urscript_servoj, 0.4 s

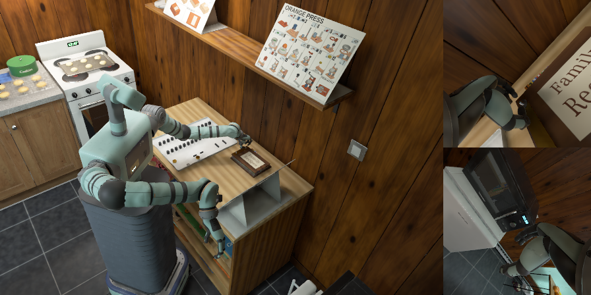R joints 123 61 -117 95 113 -98 111, 533 -297 398, -16 -25 -95, 82 -57 1, 55, tips 13 6 105, 18 73 105, 4 74 106. L joints 8 38 21 71 29 -69 56, 406 653 51, 3 4 -100, -55 -83 -5, 13, tips 14 -21 90, 14 -58 92, 5 -37 62. Torso joints 340. Base. Camera 742 -889 1391, -23 72 -65, 94 33 3
servoj([2.1407, 1.0624, -2.0463, 1.6533, 1.9677, -1.7048, 1.9414]) # right
rq_move(82) # right
set_thumb([0.013, 0.006, 0.105]) # right
set_index([0.018, 0.073, 0.105]) # right
set_middle([0.004, 0.074, 0.106]) # right
servoj([0.1453, 0.6688, 0.3726, 1.2445, 0.5138, -1.2109, 0.9718]) # left
rq_move(213) # left
set_thumb([0.014, -0.021, 0.090]) # left
set_index([0.014, -0.058, 0.092]) # left
set_middle([0.005, -0.037, 0.062]) # left
set_torso([0.340])
set_base([0.000, 0.000, 0.0000])

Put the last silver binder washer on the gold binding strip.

servoj([2.1408, 1.0634, -2.0465, 1.6551, 1.9670, -1.7045, 1.9423]) # right
rq_move(81) # right
servoj([-0.0014, 0.6513, 0.4281, 1.5217, 0.6007, -1.3953, 1.0506]) # left
rq_move(203) # left
set_thumb([0.014, -0.019, 0.091]) # left
set_index([0.014, -0.060, 0.092]) # left
set_base([0.000, 0.000, -0.0002])
